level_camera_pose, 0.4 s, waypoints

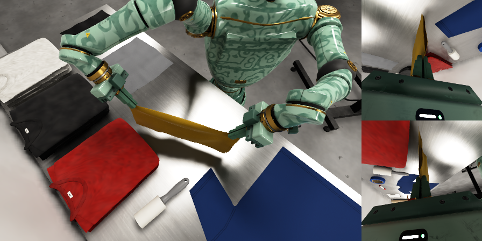R -160 513 323, 51 83 -24, 33 7 94, 2. L 161 515 215, -51 86 6, -29 -11 -95, 2. Camera 727, 0 89 45, 100 0 0
R460628331551583476533507594002 L540629304449586506471489405002

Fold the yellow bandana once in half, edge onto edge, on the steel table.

R460628331551583476533507594004 L540629304449586505471489405004
